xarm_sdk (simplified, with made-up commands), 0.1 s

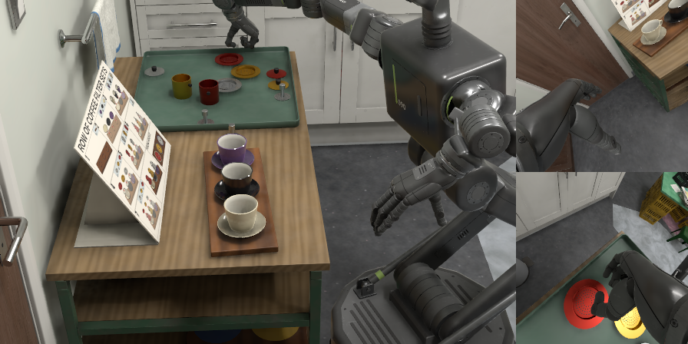R 251 -822 43, 26 -16 -95, -97 -2 -26, 16, tips 17 25 106, 17 69 108, 6 43 74, -10 40 66, -21 39 60. L 352 417 244, 0 0 -100, -94 34 0, 96, tips 15 12 123, 21 -106 124, 4 -106 125, -13 -107 122, -28 -104 102. Base. Camera 980 1368 1099, -28 -78 -56, -94 35 -2
right.set_servo_cartesian([251.1, -821.7, 42.6, -164.9, -9.2, -91.4])
right.set_gripper_position(145)
right.move_thumb(16.7, 24.9, 106.0)
right.move_index(17.0, 69.1, 107.8)
right.move_middle(6.3, 43.4, 74.1)
right.move_ring(-10.0, 40.1, 66.2)
right.move_little(-21.3, 39.3, 59.6)
left.set_servo_cartesian([351.8, 417.1, 244.0, 180.0, 0.1, -109.9])
left.set_gripper_position(850)
left.move_thumb(15.0, 12.0, 123.1)
left.move_index(21.1, -105.7, 124.2)
left.move_middle(4.0, -106.2, 125.3)
left.move_ring(-12.5, -106.9, 121.5)
left.move_little(-28.1, -104.4, 102.2)
base.move(0.0, 0.0, 0.0)

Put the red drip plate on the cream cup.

right.set_servo_cartesian([249.5, -823.7, 36.2, -164.8, -9.5, -92.2])
right.set_gripper_position(147)
right.move_thumb(16.6, 24.7, 106.0)
right.move_index(16.5, 68.7, 108.0)
right.move_middle(6.1, 43.5, 74.8)
right.move_ring(-10.0, 40.1, 66.9)
right.move_little(-20.6, 39.3, 59.6)
left.set_servo_cartesian([352.1, 417.3, 243.8, 179.9, 0.1, -109.9])
base.move(0.1, 0.0, 0.0)
